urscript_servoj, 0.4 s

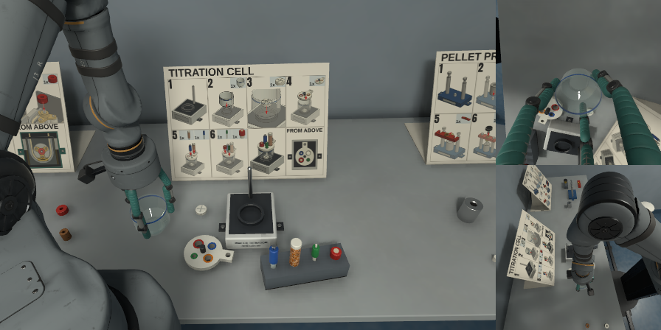R joints -43 56 48 132 1 0 16, 440 43 70, 0 0 -100, 50 86 0, 78. Torso joints 907. Base. Camera -68 -196 702, 73 2 -69, 0 -100 -3
servoj([-0.7427, 0.9767, 0.8447, 2.3034, 0.0191, -0.0071, 0.2778])
rq_move(99)
set_torso([0.907])
set_base([0.000, 0.000, 0.0000])

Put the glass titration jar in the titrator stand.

servoj([-0.6903, 0.9503, 0.6799, 2.3493, -0.0355, 0.1319, 0.2369])
rq_move(128)
